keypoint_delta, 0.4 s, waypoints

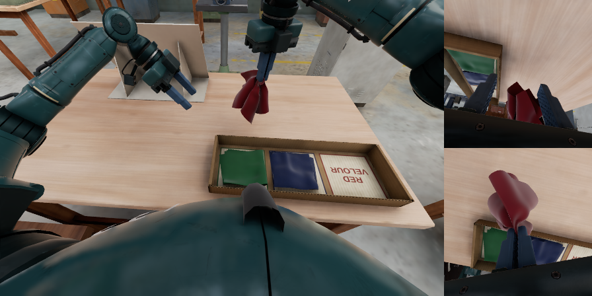R 108 234 428, -4 100 3, 93 3 36, 3. L -96 293 415, 59 80 -6, 9 0 100, 60. Base. Head 10 52. Camera 441, 0 79 62, 100 0 0

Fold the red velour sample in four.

R497491501502500502514499489 L501504504524480496524480496 B500500500 E499500
